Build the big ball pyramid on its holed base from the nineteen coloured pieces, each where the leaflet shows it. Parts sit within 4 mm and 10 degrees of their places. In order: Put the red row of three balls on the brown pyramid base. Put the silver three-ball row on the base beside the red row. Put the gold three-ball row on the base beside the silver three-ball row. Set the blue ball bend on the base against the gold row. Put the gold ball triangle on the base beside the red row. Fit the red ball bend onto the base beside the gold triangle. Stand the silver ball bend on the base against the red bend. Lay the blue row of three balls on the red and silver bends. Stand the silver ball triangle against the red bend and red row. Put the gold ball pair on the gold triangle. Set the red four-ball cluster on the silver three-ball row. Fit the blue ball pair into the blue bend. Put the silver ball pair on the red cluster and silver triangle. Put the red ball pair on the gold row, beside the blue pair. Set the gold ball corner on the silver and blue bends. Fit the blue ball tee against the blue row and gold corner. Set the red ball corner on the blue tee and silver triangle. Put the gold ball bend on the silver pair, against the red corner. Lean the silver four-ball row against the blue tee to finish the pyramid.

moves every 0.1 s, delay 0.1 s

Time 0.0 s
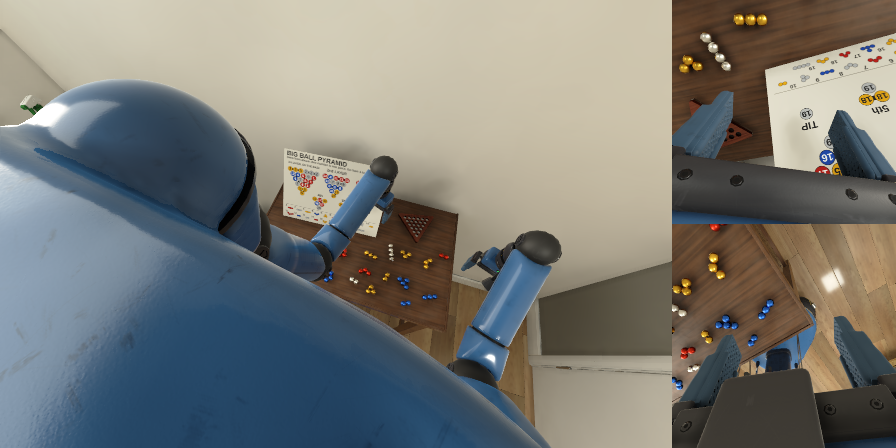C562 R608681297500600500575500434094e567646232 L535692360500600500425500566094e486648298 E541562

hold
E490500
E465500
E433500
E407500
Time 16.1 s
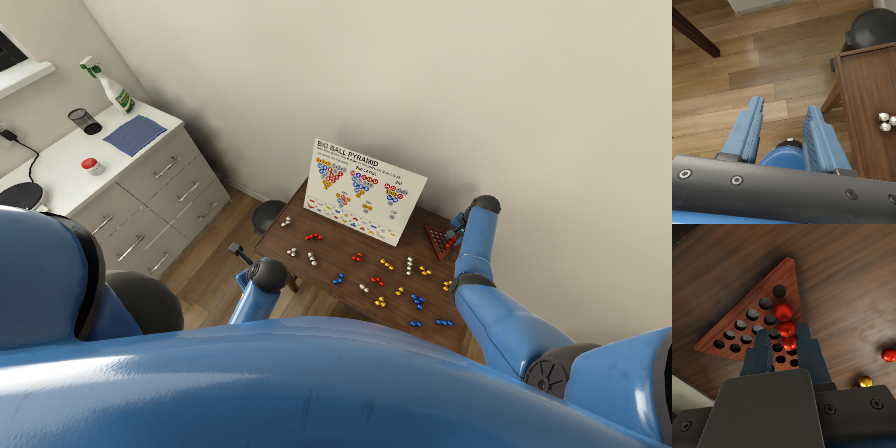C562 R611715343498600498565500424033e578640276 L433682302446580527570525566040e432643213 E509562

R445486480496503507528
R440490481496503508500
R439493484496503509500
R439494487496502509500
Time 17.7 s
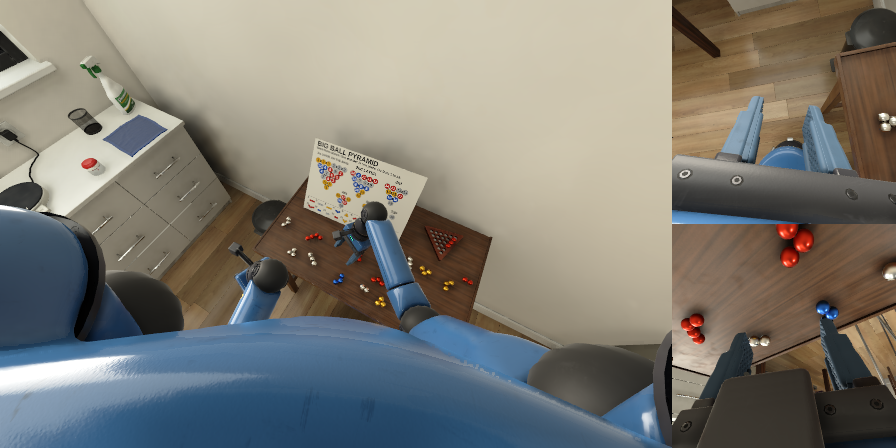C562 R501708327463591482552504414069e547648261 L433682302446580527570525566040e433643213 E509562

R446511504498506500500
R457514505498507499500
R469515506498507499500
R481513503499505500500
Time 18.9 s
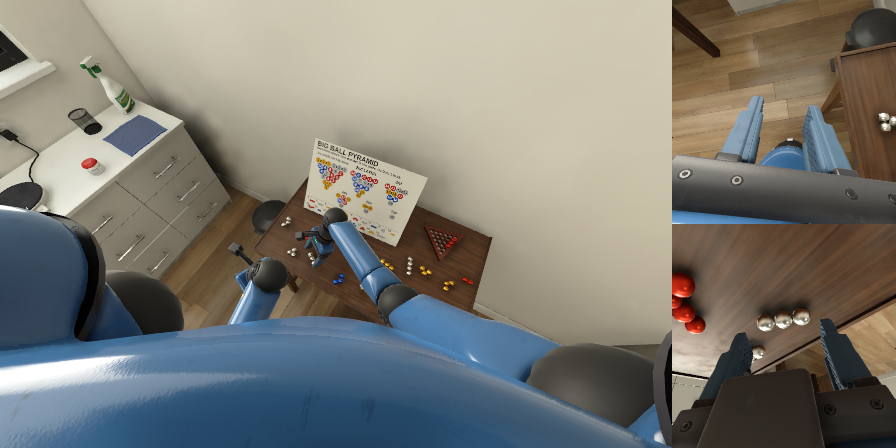C562 R478719328462591483541500409069e537643271 L433682302446580527570525566040e433643213 E509562

R495512497
R496509497
R497505498
R499502499
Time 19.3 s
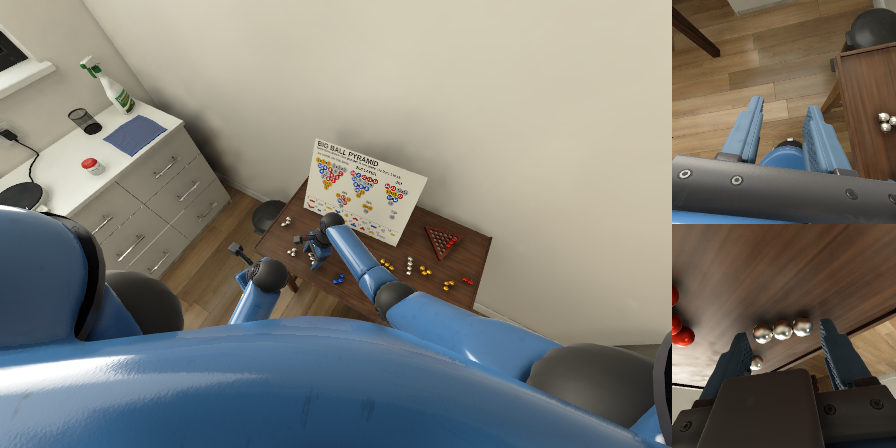C562 R476724327462591483541500409069e535642272 L433682302446580527570525566040e433643213 E509562

hold
R500500500500500500460
R500500500500500500460
R500500500500500500460
R500500500500500500460
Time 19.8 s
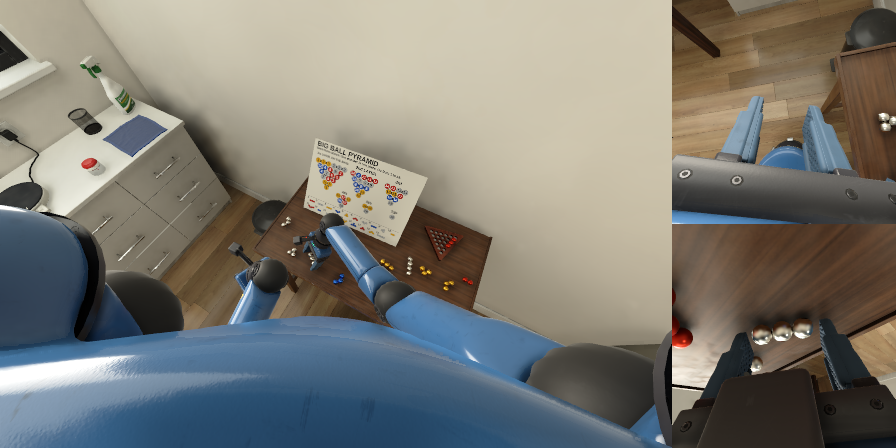C562 R476724327462591483541500409060e535642272 L433682302446580527570525566040e433643213 E509562

R500500500500500500490
R500500500500500500490
R500500500500500500490
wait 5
R501493500
R504485500
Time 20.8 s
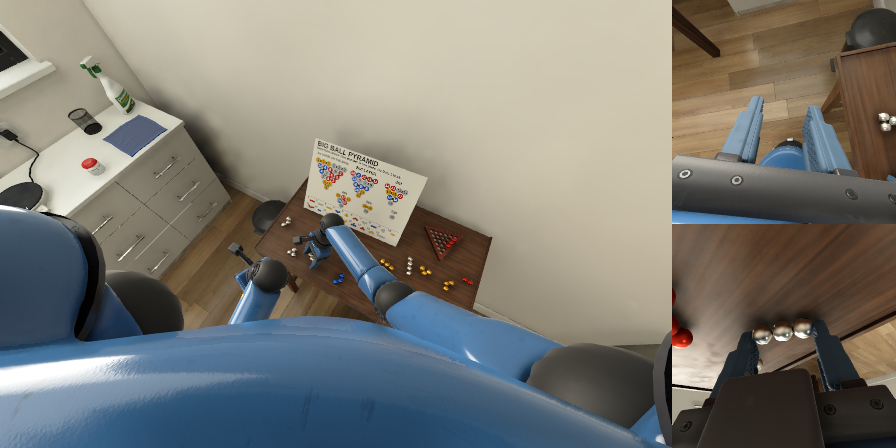C562 R476724327462591483541500409056e535642272 L433682302446580527570525566040e433643213 E509562

R516480501501500499500
R530479502501500498500
R544480504502498497500
R553482505504496496500
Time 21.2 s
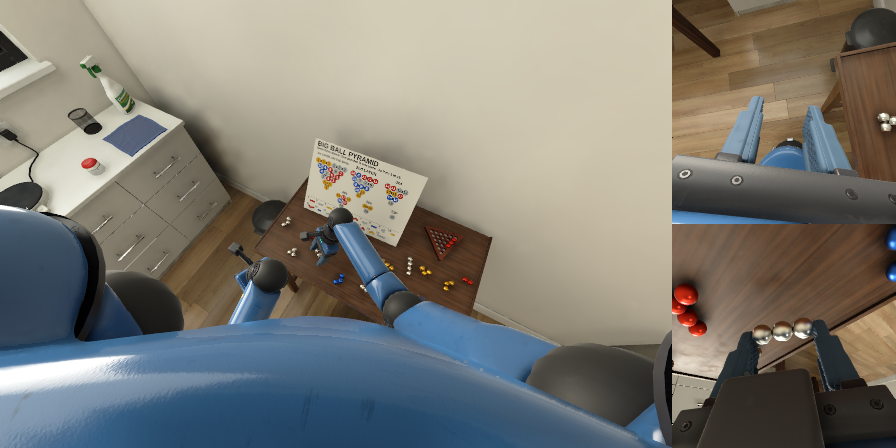C562 R488714328465592485542501409056e542646265 L433682302446580527570525566040e433643213 E509562

R557485505505495496500
R557487505505494496500
R557489505505492496500
R558489505506491496500
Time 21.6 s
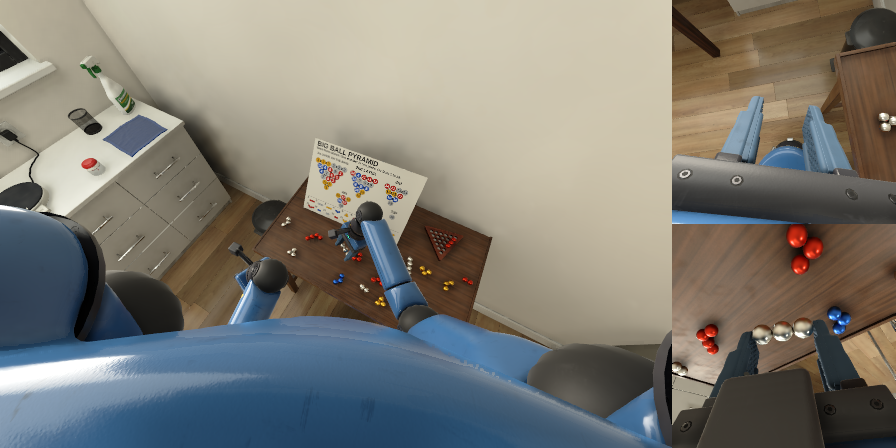C562 R510708330470595490548506413056e548649260 L433682302446580527570525566040e433643213 E509562

R559491504506490496500
R560493505505489496500
R559495506505489496500
R559497506505488495500
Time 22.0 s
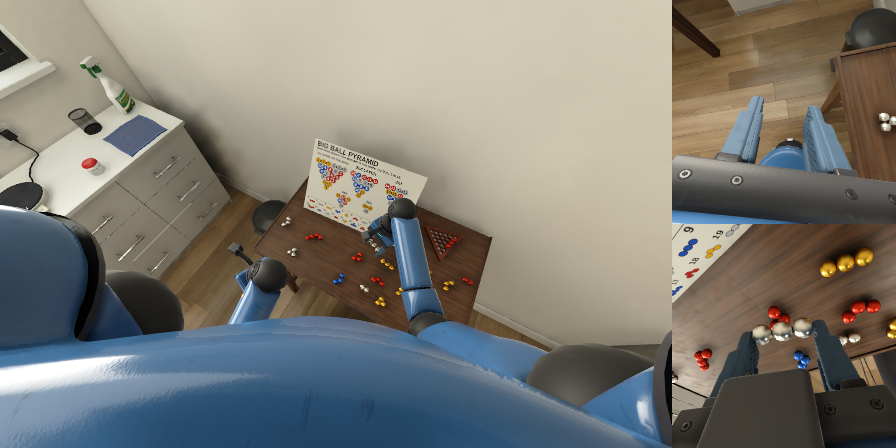C562 R540704332477597494563510423056e555650256 L433682302446580527570525566040e433643213 E509562

R559498507505488494500
R560499507504487494500
R560501507503487494500
R559503508503487494500
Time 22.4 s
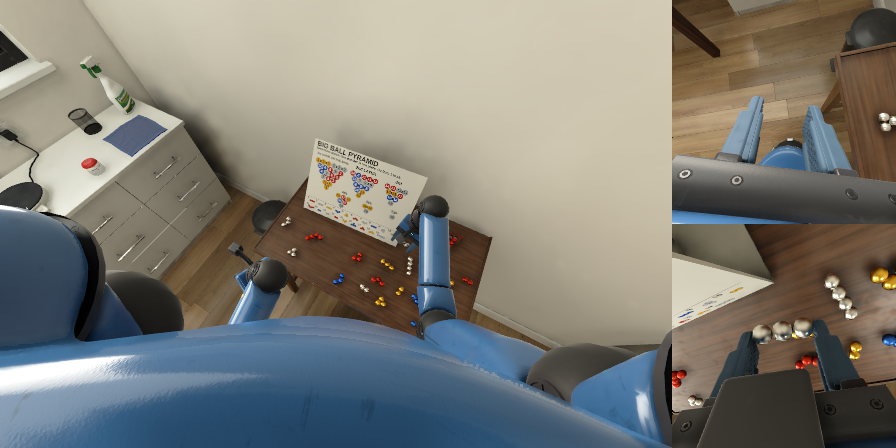C562 R563704335484599497576510436056e559650257 L433682302446580527570525566040e433643213 E509562

R559504509503487494500
R559505511502487494500
R559507513502488494500
R557510515501488494500
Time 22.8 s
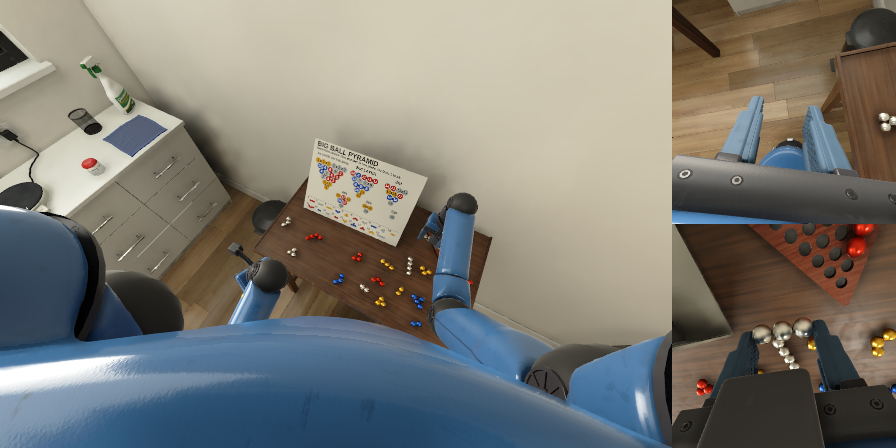C562 R589706339493600498587505452056e565647264 L433682302446580527570525566040e433643213 E509562

R553512518501489495500
R547513519501491496500
R536515517501493497500
R525516514501495498500
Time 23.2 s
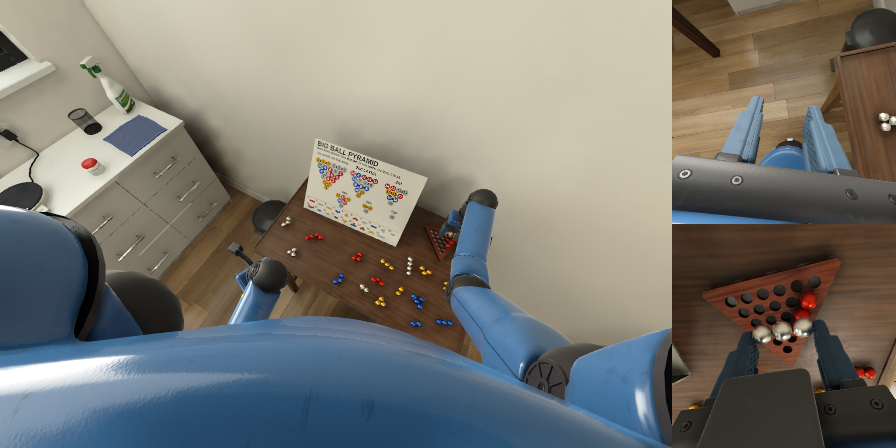C562 R610712346499600498594500465056e575641275 L433682302446580527570525566040e433643213 E509562

R513513509
R505509505501499500500
R501505502
hold
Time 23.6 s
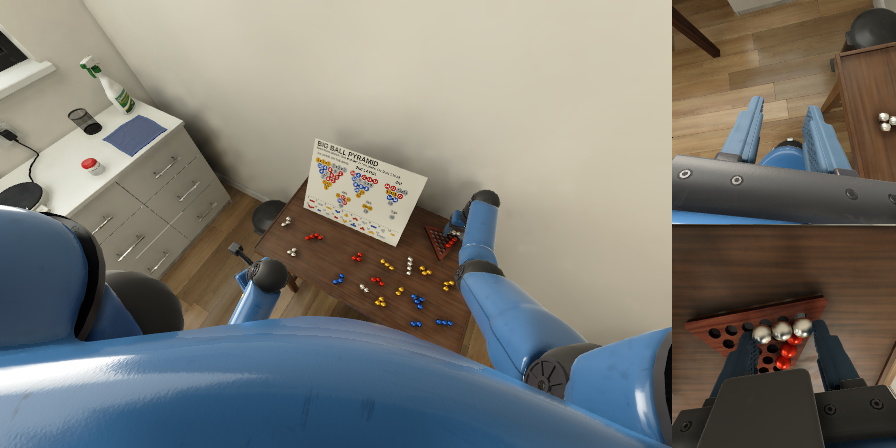C562 R616718350500600499595500469056e581635282 L433682302446580527570525566040e433643213 E509562

hold
R500505499
R500509499
R500508498500500499500
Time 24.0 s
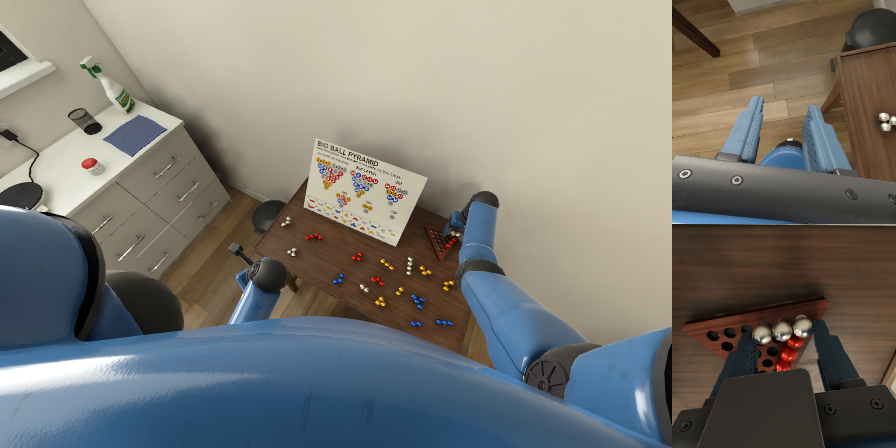C562 R616720349500600499595500469056e581635283 L433682302446580527570525566040e433643213 E509562

R500505498
R499503498
R499502499500500500514
R500501500500500500506
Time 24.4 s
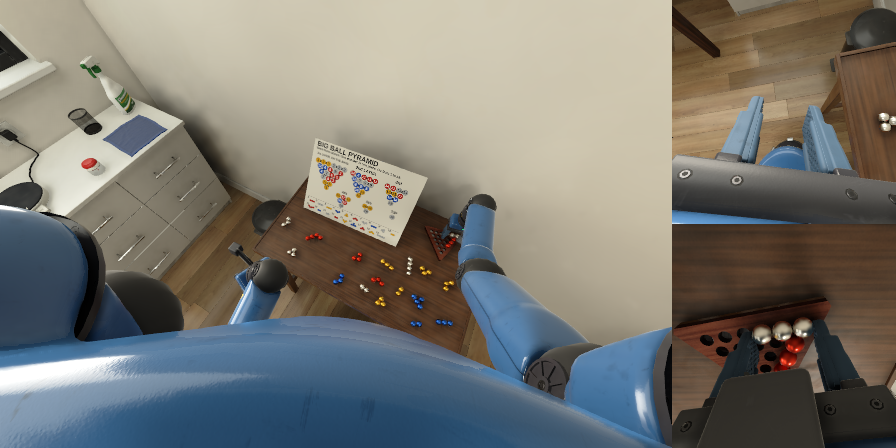C562 R615722349501600499595499469056e581635283 L433682302446580527570525566040e433643213 E509562

hold
hold
hold
hold
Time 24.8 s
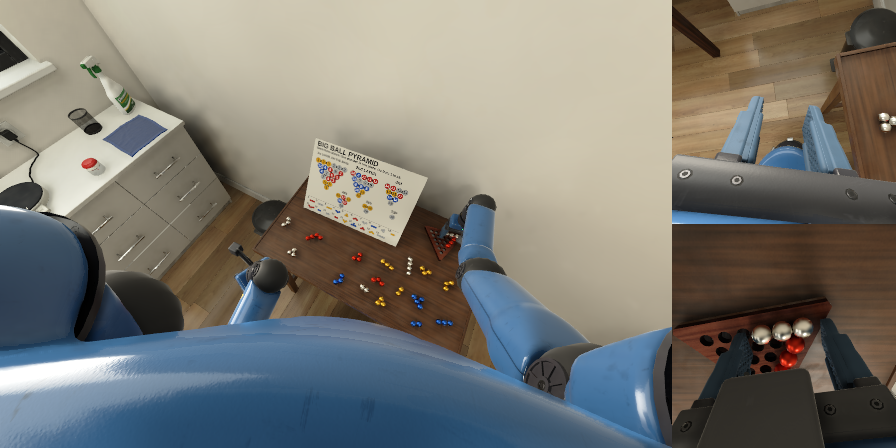C562 R616722349500600499595499469064e581634283 L433682302446580527570525566040e433643213 E509562

hold
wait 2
R499491499
R497482499500499500468
R487473495500494500500
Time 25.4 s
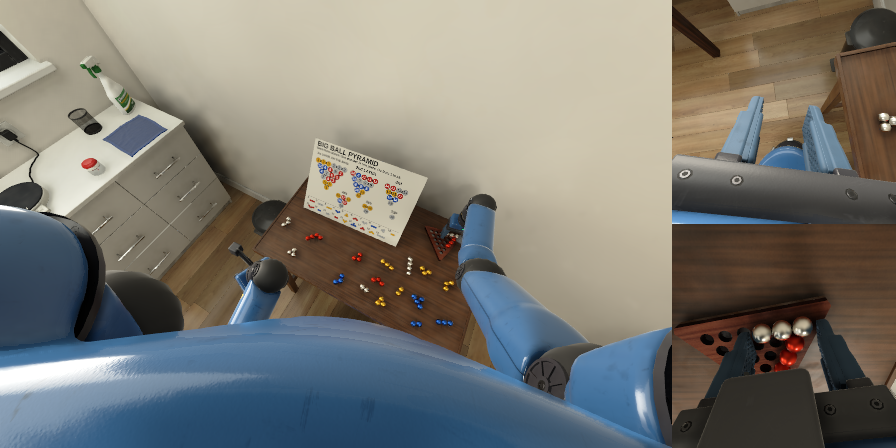C562 R615719349501600499595499469062e580636281 L433682302446580527570525566040e433643213 E509562

R475468491500488500500
R462473485500481501500
R453482481500476501500
R449490480500474500500
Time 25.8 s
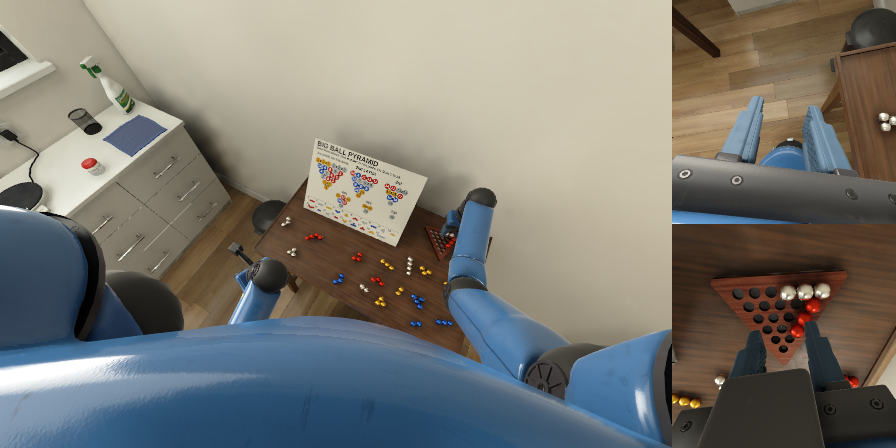C562 R605708345501600500599500486033e573643272 L433682302446580527570525566040e433643213 E509562

R447494480499474500500
R447498480499474501500
R446501481500473501500
R445503481500473501500
